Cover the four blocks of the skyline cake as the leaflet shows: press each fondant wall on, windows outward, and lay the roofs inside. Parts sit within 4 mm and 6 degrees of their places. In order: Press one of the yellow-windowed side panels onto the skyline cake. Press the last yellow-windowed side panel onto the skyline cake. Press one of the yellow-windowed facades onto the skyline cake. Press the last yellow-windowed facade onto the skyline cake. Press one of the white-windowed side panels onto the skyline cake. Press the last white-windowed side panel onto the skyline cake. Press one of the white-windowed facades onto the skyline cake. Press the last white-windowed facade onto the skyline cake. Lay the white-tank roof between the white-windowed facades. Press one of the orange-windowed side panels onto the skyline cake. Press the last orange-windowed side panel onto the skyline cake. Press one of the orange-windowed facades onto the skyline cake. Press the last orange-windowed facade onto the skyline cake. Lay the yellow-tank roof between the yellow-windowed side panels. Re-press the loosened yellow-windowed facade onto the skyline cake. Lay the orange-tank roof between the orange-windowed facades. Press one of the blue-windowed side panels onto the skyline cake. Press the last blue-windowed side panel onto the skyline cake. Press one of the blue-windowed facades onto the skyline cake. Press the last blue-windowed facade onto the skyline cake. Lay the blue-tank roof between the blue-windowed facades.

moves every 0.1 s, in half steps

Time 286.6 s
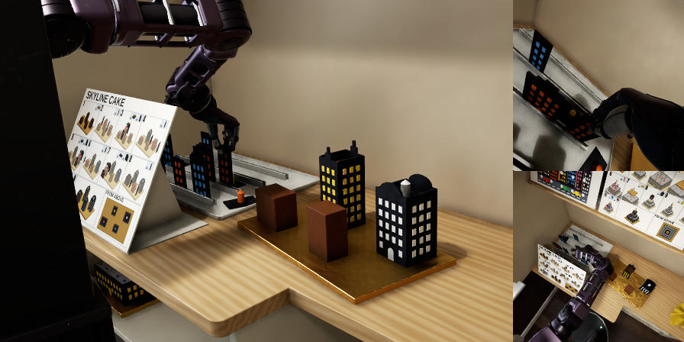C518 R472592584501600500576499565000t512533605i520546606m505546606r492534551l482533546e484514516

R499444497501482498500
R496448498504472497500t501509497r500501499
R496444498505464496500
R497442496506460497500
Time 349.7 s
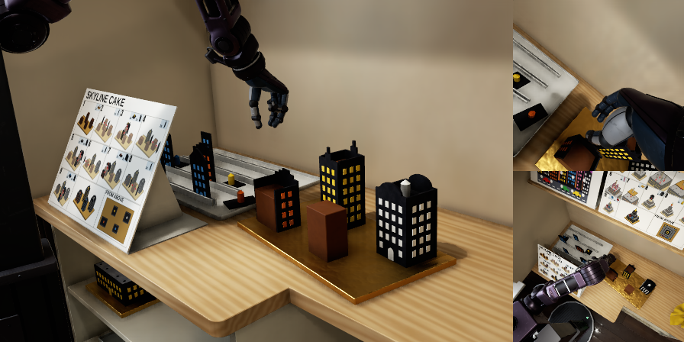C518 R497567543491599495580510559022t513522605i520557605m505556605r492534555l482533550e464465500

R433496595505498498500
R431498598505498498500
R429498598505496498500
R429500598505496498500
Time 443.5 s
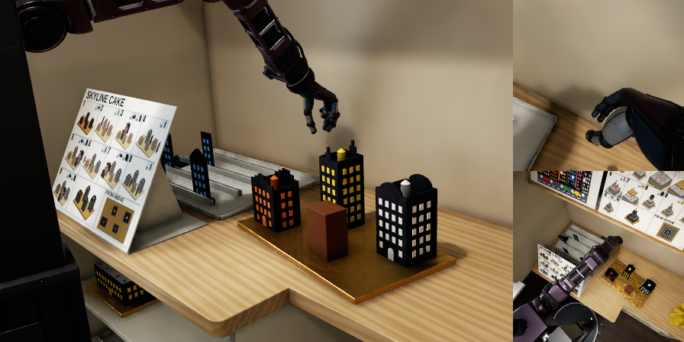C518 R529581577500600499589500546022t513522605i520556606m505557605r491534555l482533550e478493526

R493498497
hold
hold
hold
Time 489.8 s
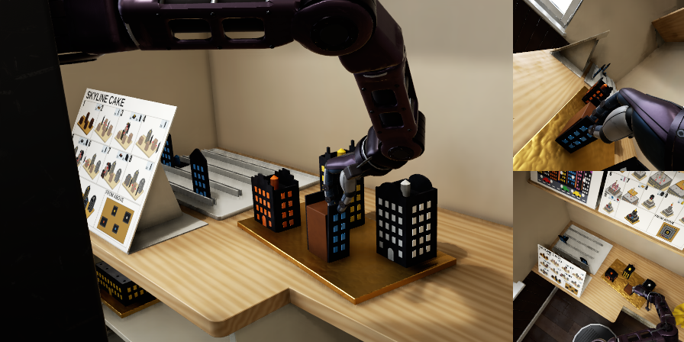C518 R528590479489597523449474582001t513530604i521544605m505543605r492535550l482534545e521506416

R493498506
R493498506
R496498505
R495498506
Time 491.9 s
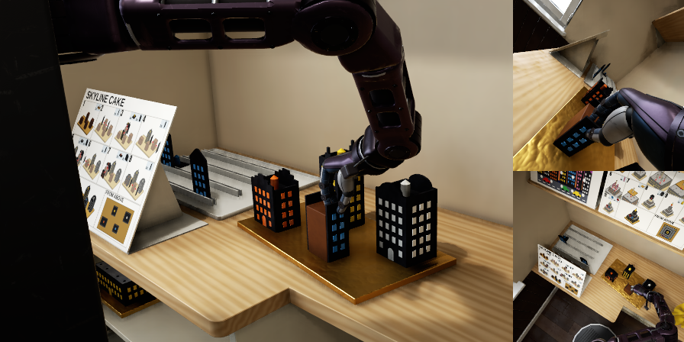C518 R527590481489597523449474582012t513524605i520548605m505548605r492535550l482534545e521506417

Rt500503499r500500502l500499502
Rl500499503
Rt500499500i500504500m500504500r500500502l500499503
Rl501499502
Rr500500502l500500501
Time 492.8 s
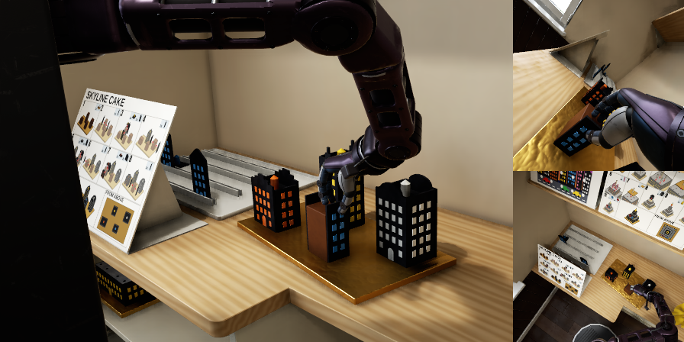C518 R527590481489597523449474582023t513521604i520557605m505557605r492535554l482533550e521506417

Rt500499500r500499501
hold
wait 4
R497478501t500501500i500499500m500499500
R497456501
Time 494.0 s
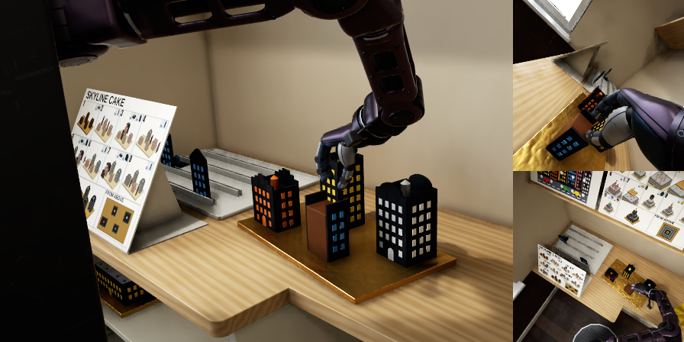C518 R527578481489598519442478578022t513522604i520557605m505557605r492534555l482533550e520496417

R498460505490468493500
R497460503491466491500
R496462500491468491500
R492466499492472492500
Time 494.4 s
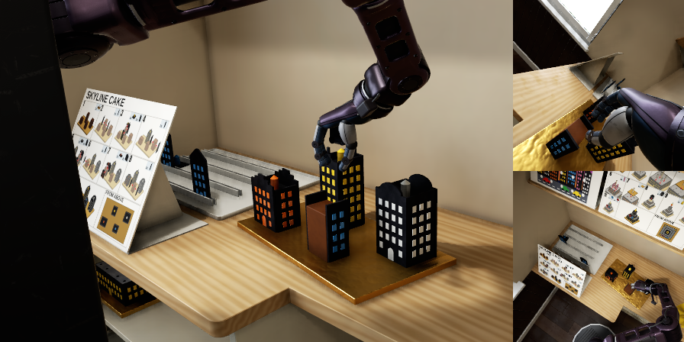C518 R527571481491599511425486565022t513522604i520557605m505557605r492534555l482533550e520489424

R485472495492474492500
R478478490494476493500
R470484484494476493500
R461490478494476493500
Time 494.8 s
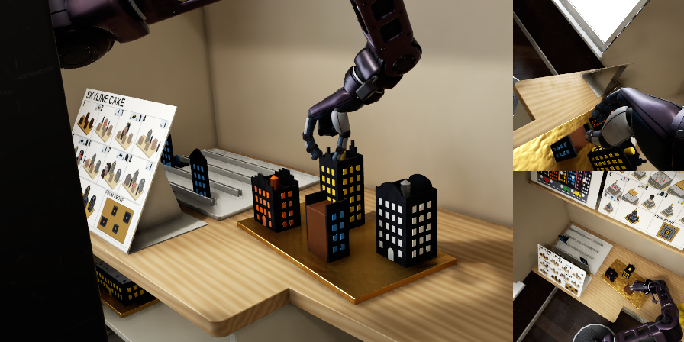C518 R524567478495600506415492552022t513522604i520557605m505557605r492534555l482533550e518484426

R449494471495474491500
R442498463495474491500e491474485
R441498461495474491500
R444496464495476491500
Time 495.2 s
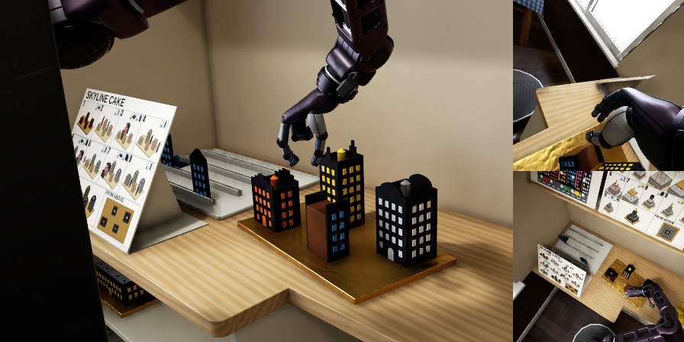C518 R514567471500600502407499537022t513522604i520557605m505557605r492534555l482533550e516478423

R451498472497476492500
R459498479497478492500
R467500485497478492500
R475500491497478492500
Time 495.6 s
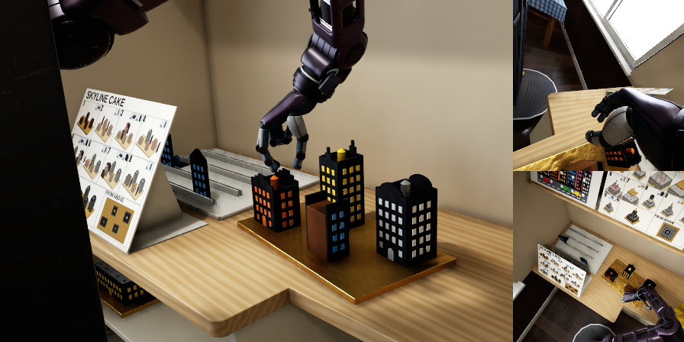C518 R507567467506600501403505522022t513522604i520557605m505557605r492534555l482533550e514473424

R484500497497478492500
R491500505499480493500
R499500508499482493500
R505500513499482493500
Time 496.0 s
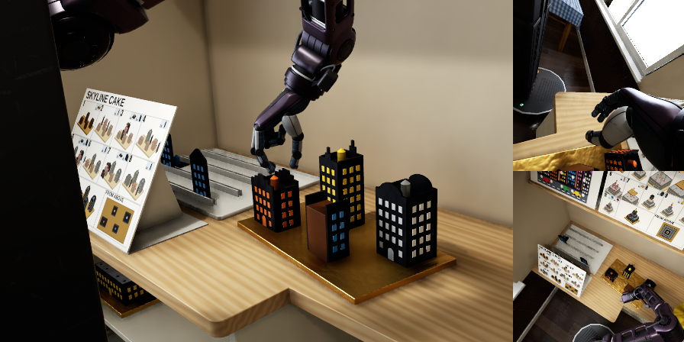C518 R506567468510599501401510509022t513522604i520557605m505557605r492534555l482533550e514472427

R512500518499480493500
R515500524499480493500
R525500533500478491500
R534498541500476489500
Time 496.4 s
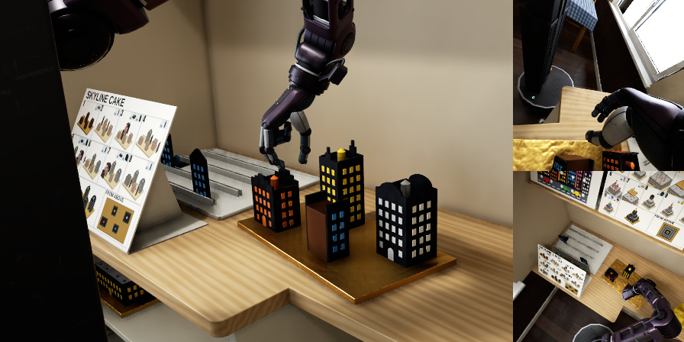C518 R510567472515599502401515497022t513522604i520557605m505557605r492534555l482533550e514473432

R546500553500472489500
R555502559501470487500e508538545
R554502557501472487500
R545502546502476490500
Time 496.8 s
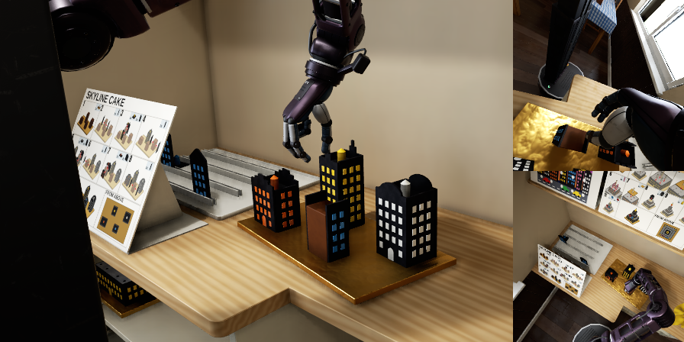C518 R521567483521598506405522479022t513522604i520557605m505557605r492534555l482533550e515479441

R525500527
R509500510502494496500
R500498500
hold
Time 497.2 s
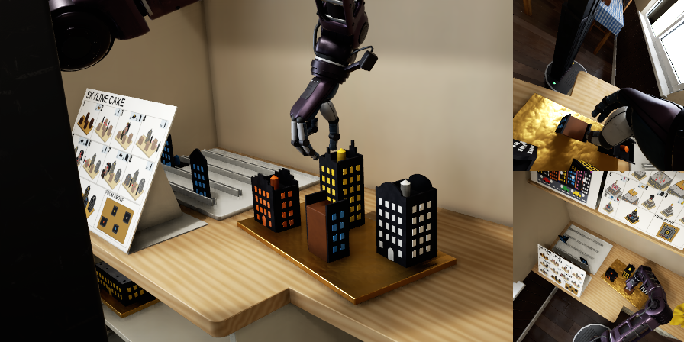C518 R524567487523597508407524473022t513522604i520557605m505557605r492534555l482533550e515481443

hold
hold
B501500501
B507498508
B519494522
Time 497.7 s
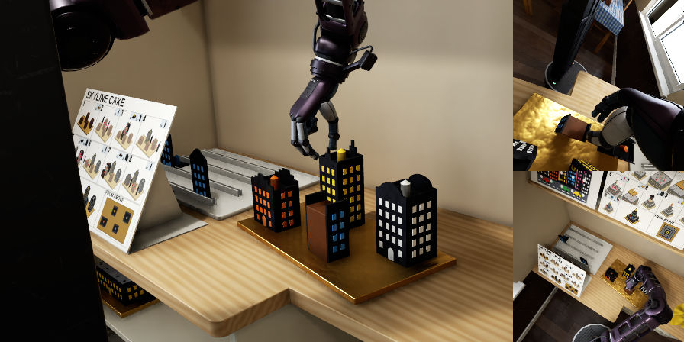C518 R524567488523597509407524472022t513522604i520557605m505557605r492534555l482533550e514481445

B532489538
B544486552
B554484562
B558484567
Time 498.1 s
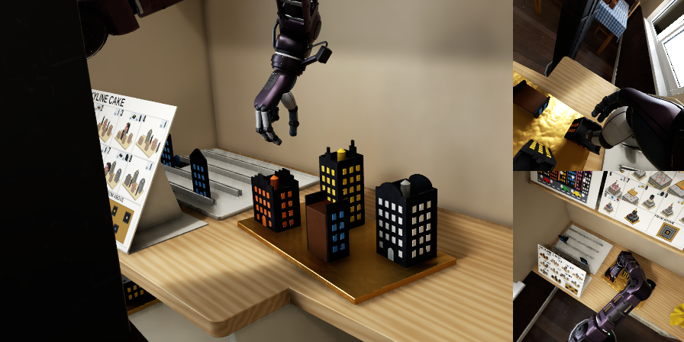C518 R506567521521597511412524459022t513522604i520557605m505557605r492534555l482533550e503481477

B560483570
B557484567
B550486559
B541488548
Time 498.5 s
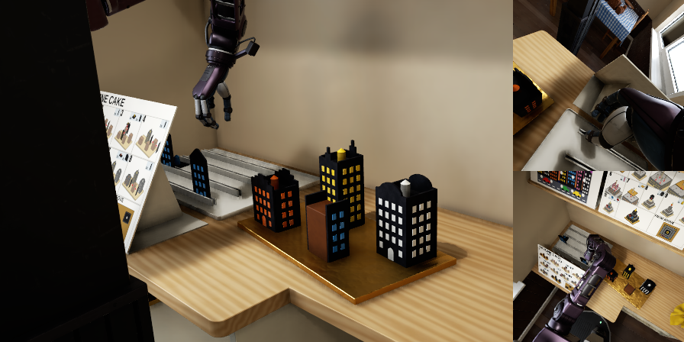C518 R473567560519597515422524443022t513522604i520557605m505557605r492534555l482533550e479480515

B529491534
B515495517
hold
hold
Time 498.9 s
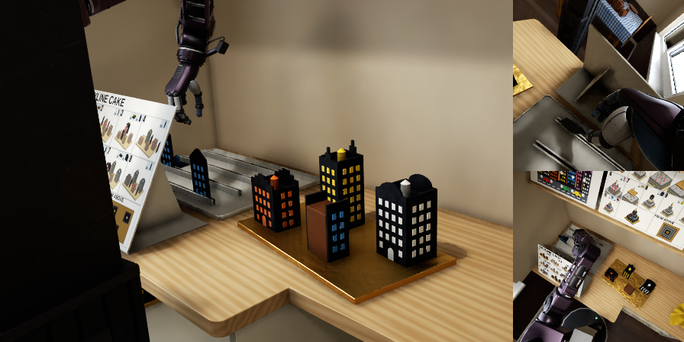C518 R460567572518597516425525438022t513522604i520557605m505557605r492534555l482533550e470480528

hold
hold
hold
hold
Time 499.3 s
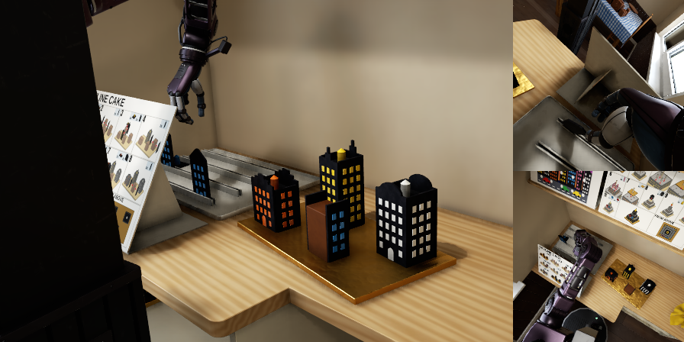C518 R461567571518597517425524438022t513522604i520557605m505557605r492534555l482533550e470481528

hold
hold
hold
hold
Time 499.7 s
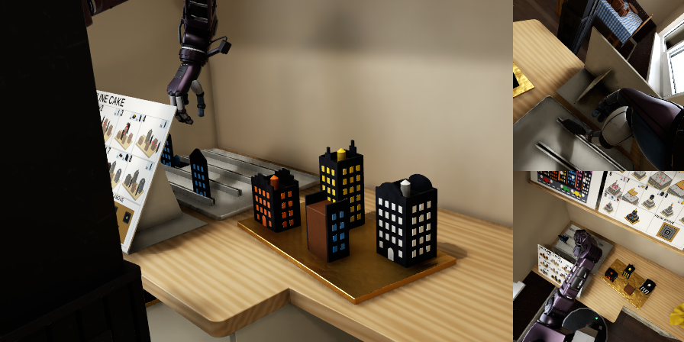C518 R461567571518597517425524438022t513522604i520557605m505557605r492534555l482533550e470481528

hold
hold
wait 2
R494526500
R491554502
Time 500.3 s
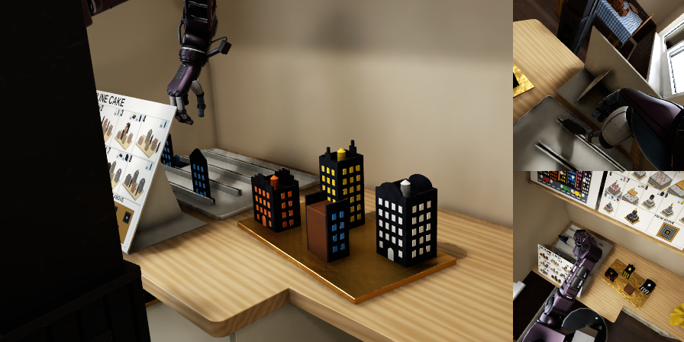C518 R461568571518597517425525438022t513522604i520557605m505557605r492534555l482533550e470481528

R491580505499498499500
R493588504
R493586501
R493574498
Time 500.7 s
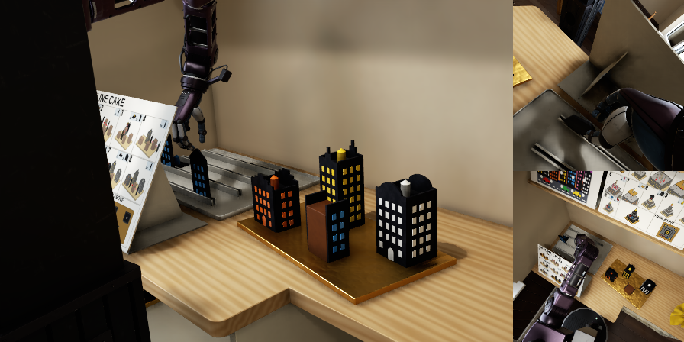C518 R460584572518597516426524437022t513522604i520557605m505557605r492534555l482533550e467491535

R496554498
R497538497
R497520497
hold
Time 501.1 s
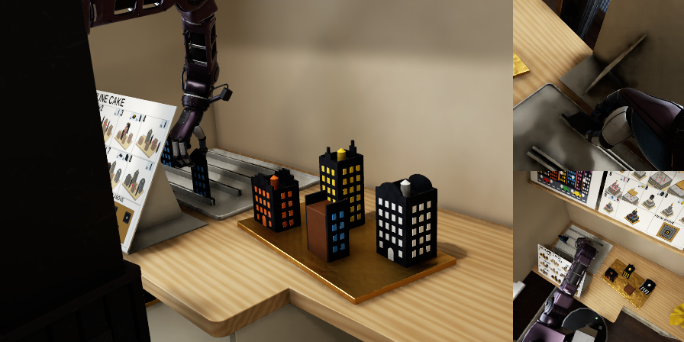C518 R459593572518597516426524437022t513522604i520557605m505557605r492534555l482533550e465496538

hold
R499498499
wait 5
Rt500505500i500495500m500495500
hold
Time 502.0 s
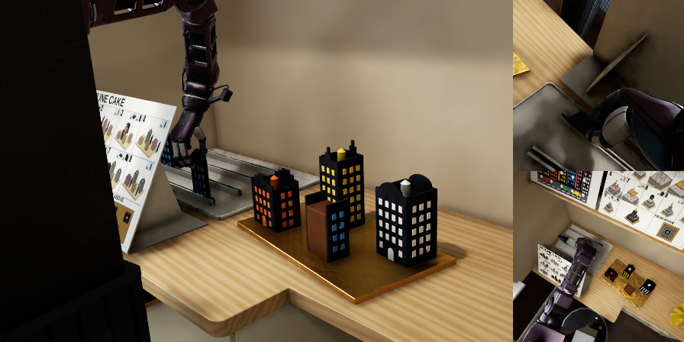C518 R459593572518597516426525437020t513523604i520556605m505556605r492534555l482533550e465496538

Rt500505500i500494500m500495500
Rt500504500i500494500m501495500
Rt500504500i500494500m501495500
Rt500504500i500494500m500495500
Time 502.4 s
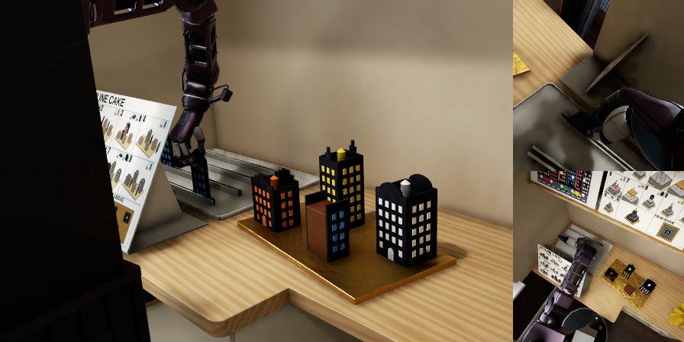C518 R459593572518597516426525437006t513529605i520547606m506548605r492534555l482533550e465496538

Rt500505500i500494500m500494500
Rt500505500m500494500
Rt500503499i499497499m500499499
Rt501507497i498497498m499499498r500500498l500500498
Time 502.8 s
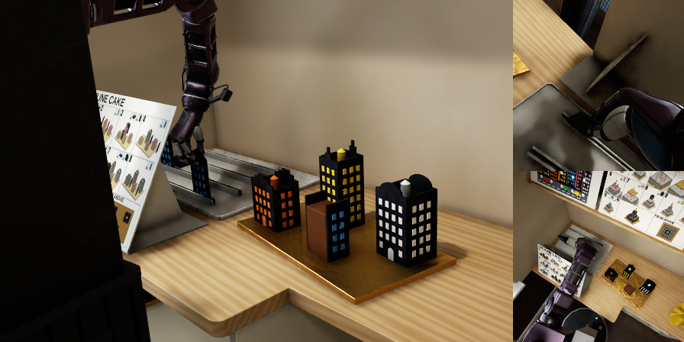C518 R459593572518597516426525437002t513530605i520543606m506545606r492534555l482533550e465496538

Rl501500498
Ri500499499r500500497
Rl501500498
R499494499
R499476499r500500498
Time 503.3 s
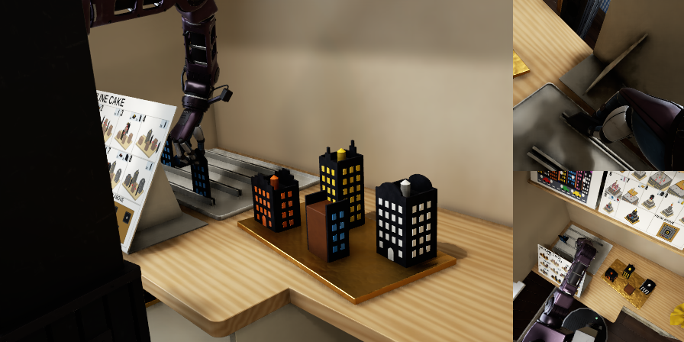C518 R459593572518597516426524437001t513530605i520543606m505544605r492534552l483533547e466496538

R499456499
R499446499503504500500
R500444497503510500500t500507498i499500499r499501499l500501499
R499450499500520500500
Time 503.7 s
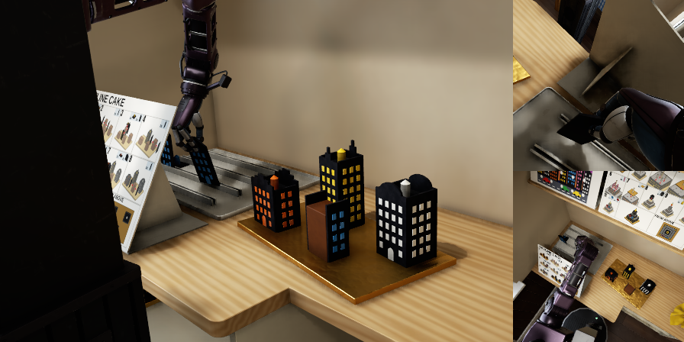C518 R460584572519597517424525440001t512530604i520542606m505545605r492534550l483533546e467490534

R499454501499528501500
R499454501499536501500e512478478
R500452500500540500500
R499450499500542500500
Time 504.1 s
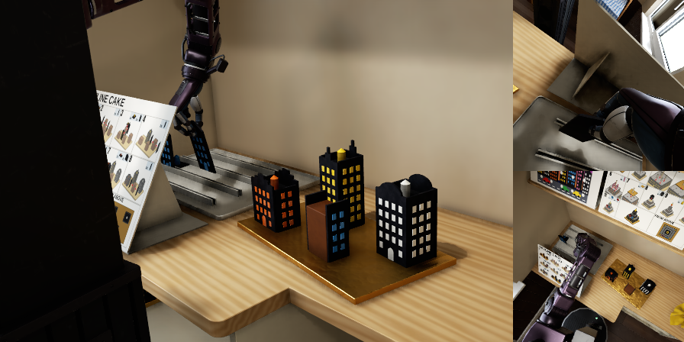C518 R460575572522597512413525458001t512531604i519543606m505545605r491534550l482534545e470484530

R499448499500544500500
R497448500500544500500
R497448503500544500500
R497448503500542500500
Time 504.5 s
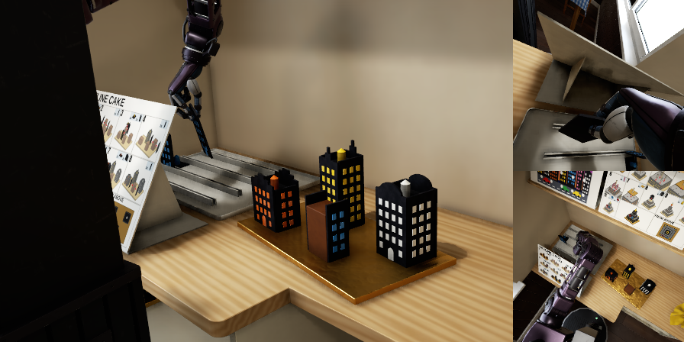C518 R460565571524597505404525485001t512531604i519543606m505545605r491535550l482534545e470476525

R499446501500542500500
R499448501500542500500
R499448501499544501500
R496450501500542503500
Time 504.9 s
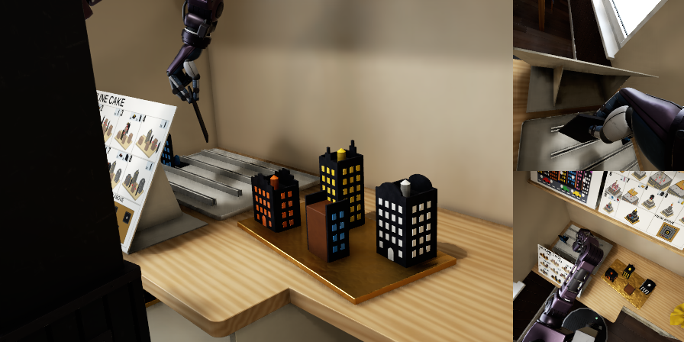C518 R460555571525597498404525512001t512531604i519543606m505545605r491535550l482534545e469468520

R496452501501542501500
R500460500500540500500
R503466500500540500500
R507478499500538500500
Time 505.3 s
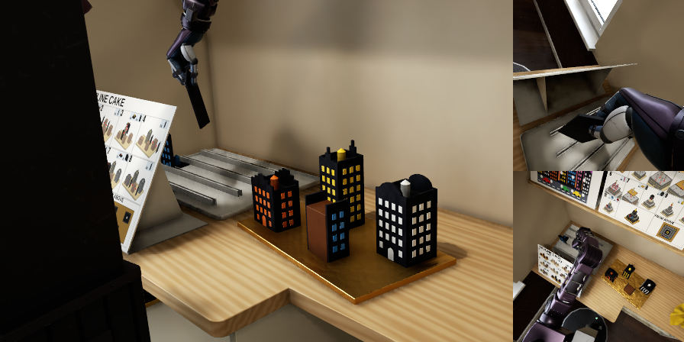C518 R460547571522597491411524538001t512531604i519543606m505545605r491535550l482534545e466461516

R510486499500538500500
R513494499500540500500
R513498499500542500500e498492491
R514500498500542500500
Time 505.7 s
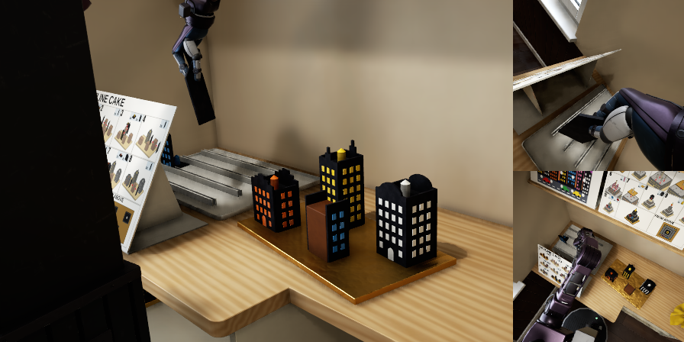C518 R462546571520597487422524558001t512531604i519543606m505545605r491535550l482534545e465458514

R514500498500542500500
R514498498500542500500
R514498498501542499500
R516498499501542499500
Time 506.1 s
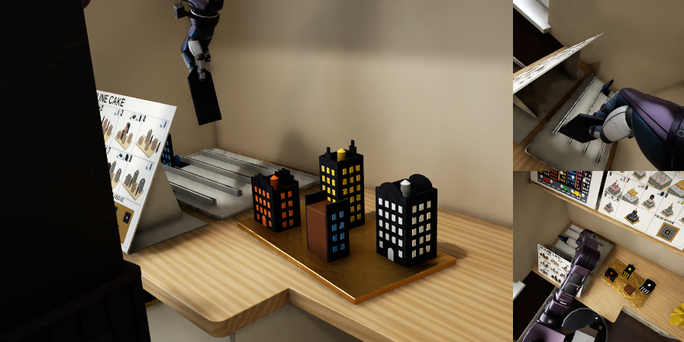C518 R465546571514597481444524579001t512531604i519543606m505545605r491535550l482534545e463456513

R517500498500544500500t502506498i500500499
R517498501500544500500
R517498501500542500500
R517500501501542499500
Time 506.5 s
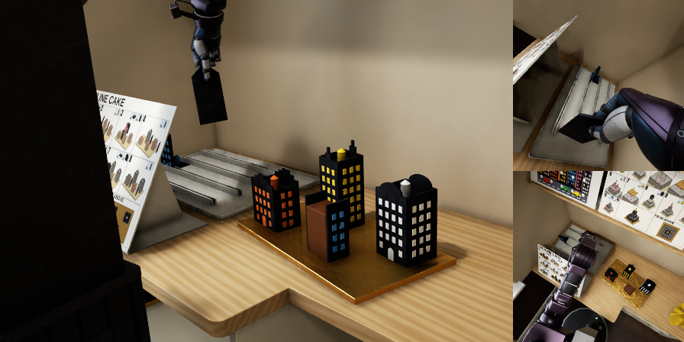C518 R468546571508597478469524592001t512531604i519543606m505545605r491535550l482534545e460453514

R517500501501542499500
R517500501500542500500
R517498501500544500500
R518498502500544500500
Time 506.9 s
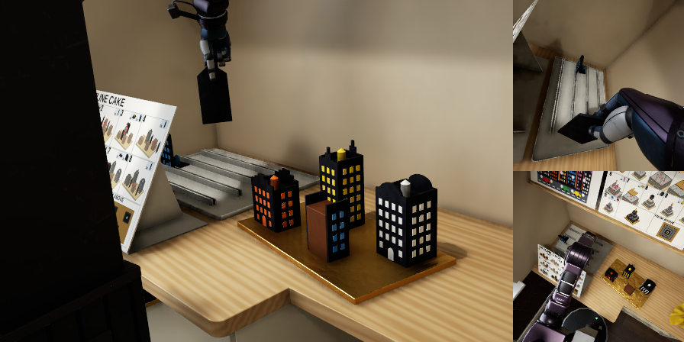C518 R472546571502597477496523597001t512531604i519543606m505545605r491535550l482534545e456451517

R518498502501544499500
R521498502501542499500
R520498501500542500500
R520498501500542500500
